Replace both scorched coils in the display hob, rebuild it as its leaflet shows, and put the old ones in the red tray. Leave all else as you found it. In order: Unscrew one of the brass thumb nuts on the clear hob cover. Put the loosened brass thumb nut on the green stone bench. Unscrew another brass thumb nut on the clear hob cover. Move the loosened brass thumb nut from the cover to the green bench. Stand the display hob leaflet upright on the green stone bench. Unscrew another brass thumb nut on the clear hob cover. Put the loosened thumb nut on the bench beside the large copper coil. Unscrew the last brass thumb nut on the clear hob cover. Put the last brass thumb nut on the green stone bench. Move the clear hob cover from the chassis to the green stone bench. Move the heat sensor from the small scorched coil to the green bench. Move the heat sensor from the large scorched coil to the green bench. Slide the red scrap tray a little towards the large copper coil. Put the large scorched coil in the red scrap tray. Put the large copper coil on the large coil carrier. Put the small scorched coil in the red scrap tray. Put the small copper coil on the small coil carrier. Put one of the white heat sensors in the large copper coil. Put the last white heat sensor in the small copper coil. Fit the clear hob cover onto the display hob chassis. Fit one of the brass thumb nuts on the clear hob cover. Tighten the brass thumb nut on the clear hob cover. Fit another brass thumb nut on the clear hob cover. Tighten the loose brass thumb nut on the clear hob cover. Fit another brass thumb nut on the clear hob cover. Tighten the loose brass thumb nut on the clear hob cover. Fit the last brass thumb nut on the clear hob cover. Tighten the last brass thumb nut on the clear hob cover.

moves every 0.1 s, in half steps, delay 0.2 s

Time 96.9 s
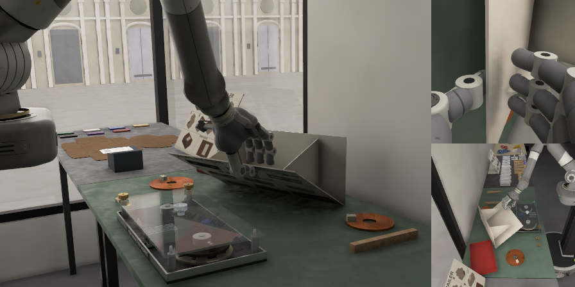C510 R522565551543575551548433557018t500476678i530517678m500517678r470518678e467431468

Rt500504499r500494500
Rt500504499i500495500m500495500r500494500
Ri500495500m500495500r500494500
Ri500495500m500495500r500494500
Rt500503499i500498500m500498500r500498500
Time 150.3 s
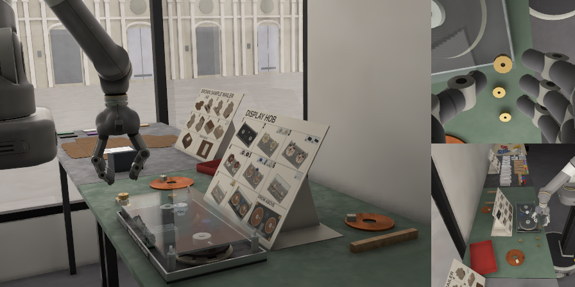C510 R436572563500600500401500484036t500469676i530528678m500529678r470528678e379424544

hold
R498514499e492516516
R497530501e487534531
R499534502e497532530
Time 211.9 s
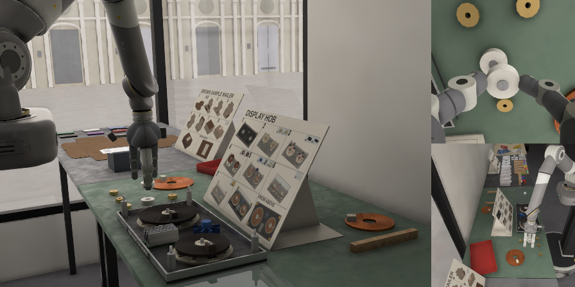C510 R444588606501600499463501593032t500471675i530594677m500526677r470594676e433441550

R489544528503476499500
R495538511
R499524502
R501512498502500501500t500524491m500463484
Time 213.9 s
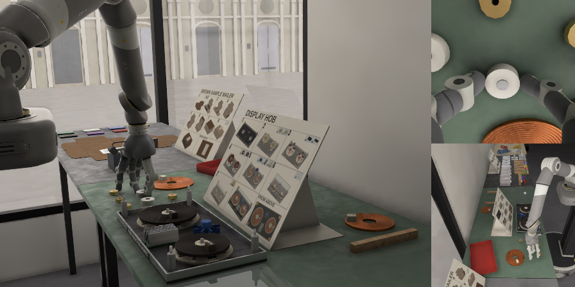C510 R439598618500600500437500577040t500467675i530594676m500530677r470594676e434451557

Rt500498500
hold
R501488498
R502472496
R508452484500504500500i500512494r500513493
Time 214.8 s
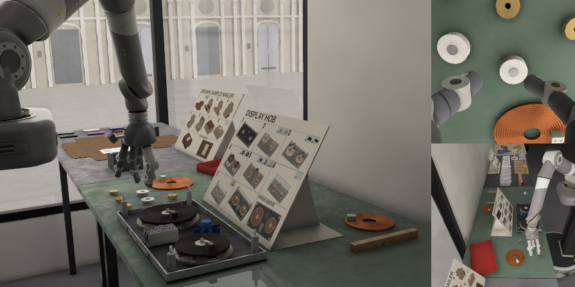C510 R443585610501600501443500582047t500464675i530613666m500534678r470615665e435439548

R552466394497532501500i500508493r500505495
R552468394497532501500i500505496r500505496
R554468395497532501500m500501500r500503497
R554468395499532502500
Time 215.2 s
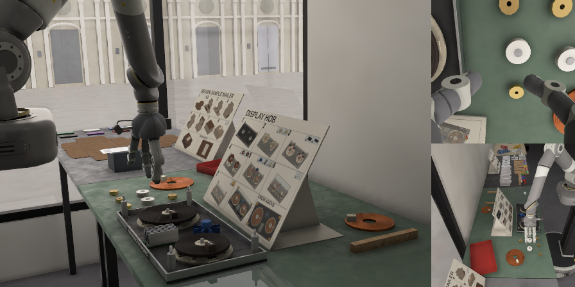C510 R454577587501600500465500594047t500463676i530624658m500534678r470619662e438427533

R551468396500532500500r500505496
R551468396498532499500r500505496
R551468396497532501500
R553468397497532501500r500503497
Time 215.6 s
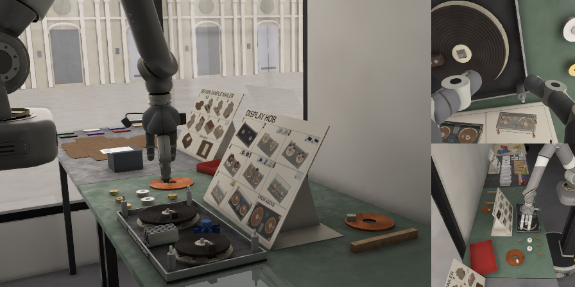C510 R466570564501600501489499599048t500463676i530625657m500535678r470621660e438417518

R552470398497532501500
R544482410499528502500
R536498426500522500500
R525514454498514499500
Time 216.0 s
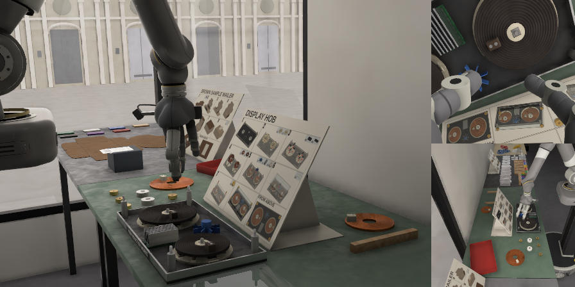C510 R476564542500600501513499599048t500463676i530625657m500535678r470624657e438412504

R511526481
R502522496
R500508500
R499500497500500500500
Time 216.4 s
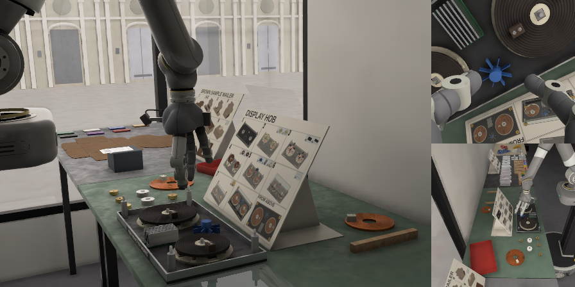C510 R480568535500600500519500598048t500463676i530625657m500535678r470624657e442414503

hold
R500498500
R499486502
R500468500
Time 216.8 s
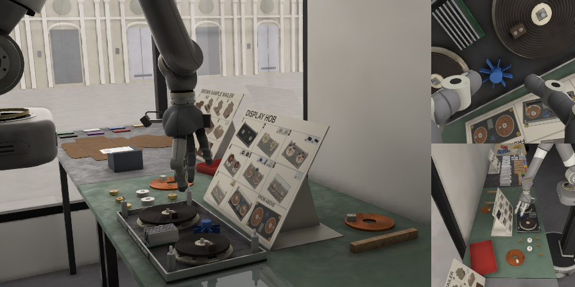C510 R480568535500600500519500598048t500463676i530625657m500535678r470624657e442414503

R503446499
R505426498500502500500
R524414492500504500500
R546410483500506500500
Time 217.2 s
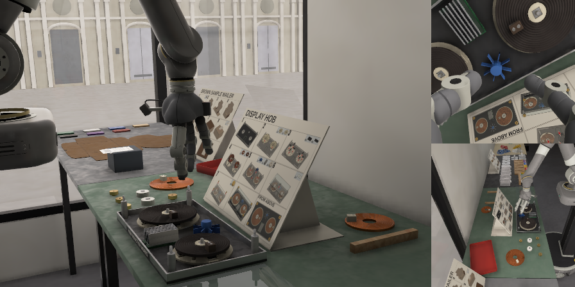C510 R480557535500600500520500598048t500463676i530625657m500535678r470624657e434408498

R572422471499510502500
R592440463499514502500
R603454462499514502500
R606458461499514502500
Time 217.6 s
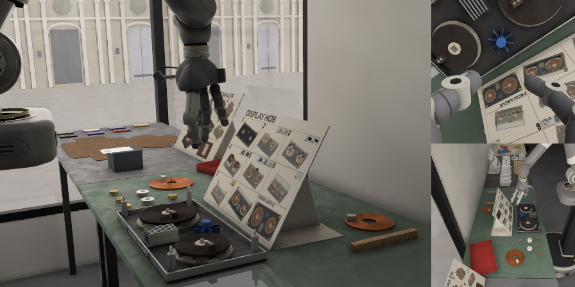C510 R495540529500600500526500596048t500463676i530625657m500535678r470624657e429406492

R604460460500516500500
R603460457498516499500
R603458459498514499500
R603460459501514498500
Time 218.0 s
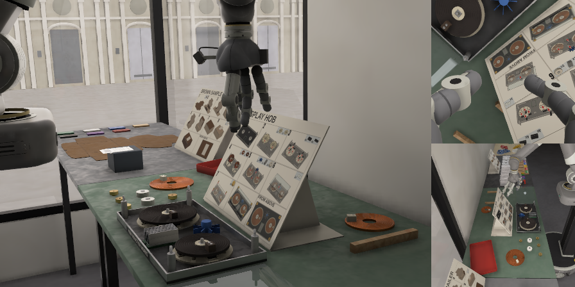C510 R518530520499600500537500593048t500463676i530625657m500535678r470624657e439410491

R603460459501514498500
R603460459498514499500
R603460462498514499500
R603460462501514498500
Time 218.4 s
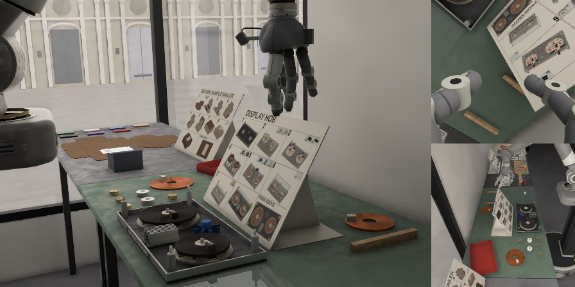C510 R541521511499600500547500588048t500463676i530625657m500535678r470624657e451417490

R597462461501514498500
R592464463501514498500
R580468468499512497500
R562476477498508499500
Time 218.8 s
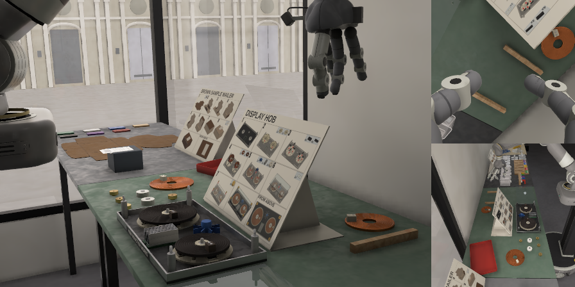C510 R562512502499600500557500582048t500463676i530625657m500535678r470624657e466430489

R551482483500506500500
R549482482501506498500
R547494481499506497500
R542520483500506500500
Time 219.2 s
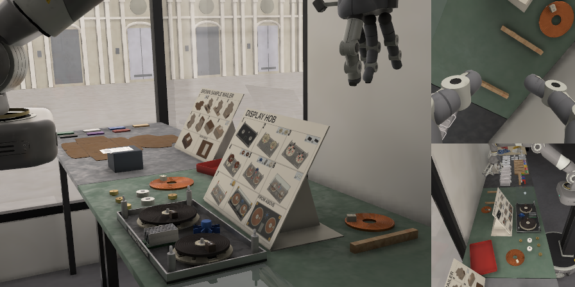C510 R575507497500600500561500579048t500463676i530625657m500535678r470624657e477444488

R535538488500504500500
R521542494
R504530500
R497512501
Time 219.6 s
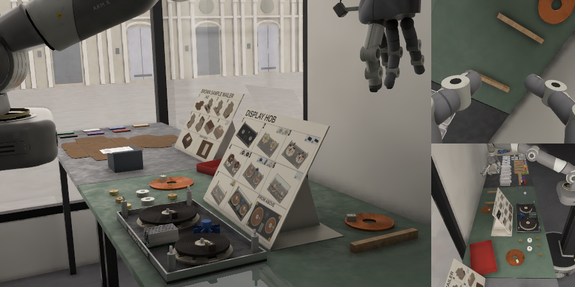C510 R582514494500600500564500577048t500463676i530625657m500535678r470624657e485459487

hold
hold
hold
B500500501
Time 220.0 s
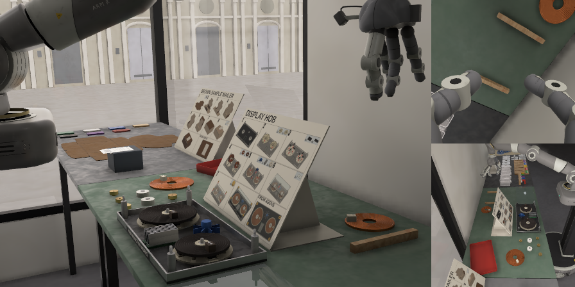C510 R582515494500600500564500577048t500463676i530625657m500535678r470624657e484457487

B500500506
B500500513
B500500521
R498500504 B500500529
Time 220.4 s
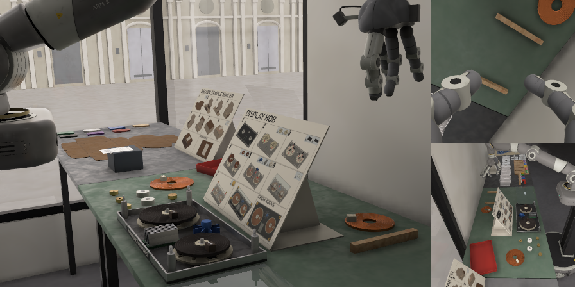C510 R582515498500600500562500578048t500463676i530625657m500535678r470624657e484457489

R498500504 B500500537
B500500543
R499500502 B500500549
R499500502 B500500555
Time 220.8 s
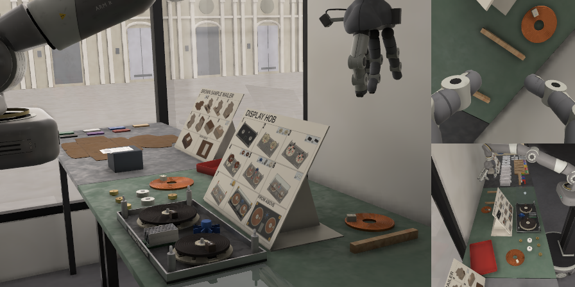C510 R578515520500600500553500585048t500463676i530625657m500535678r470624657e481457500

B500500561
B500500566
R499500502 B500500570
B500500574
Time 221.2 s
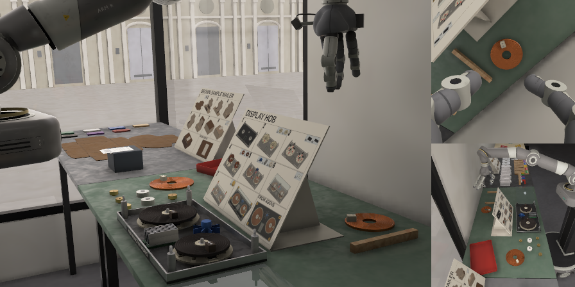C510 R564515561500600500534500594048t500463676i530625657m500535678r470624657e475457519

B500500577
R499498502 B501500579
B501500580
B500500581
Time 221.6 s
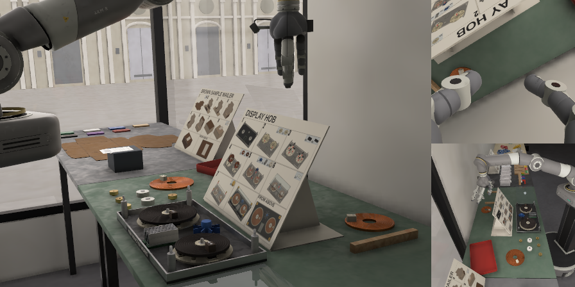C510 R541515597500600500514500599048t500463676i530625657m500535678r470624657e462457540

B500500582
B500500581
B500500580
B500500578
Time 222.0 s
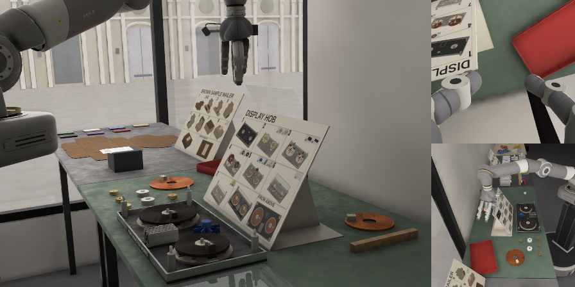C510 R506515634500600500489500599048t500463676i530625657m500535678r470624657e443457558

B500500575
B500500570
B500500566
R503500499 B500500562
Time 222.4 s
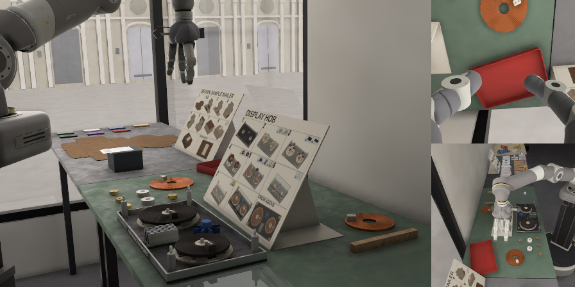C510 R466515658500600500466500594048t500463676i530625657m500535678r470624657e422457570

B501500556
B501500550
R503500499 B500500544
B500500537
